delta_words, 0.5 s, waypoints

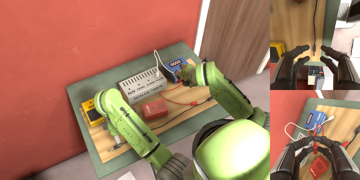R 157 784 654, -15 76 63, 72 52 -46, 0, tips 18 -10 145, 18 1 141, -18 12 145, -18 -11 145. L -134 850 407, 0 100 0, 47 0 -88, 30, tips 18 23 147, 18 -23 147, -18 -22 147, -18 23 147. Base. Camera 956, -6 80 60, 100 8 0

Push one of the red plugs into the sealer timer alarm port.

R left 54 down 2 near 7 tipaway 24 ccw 15 tipright 17t500523486i500475484m500462476r500537476 L right 0 close 1i500500500m500500500r500499500 B500500500
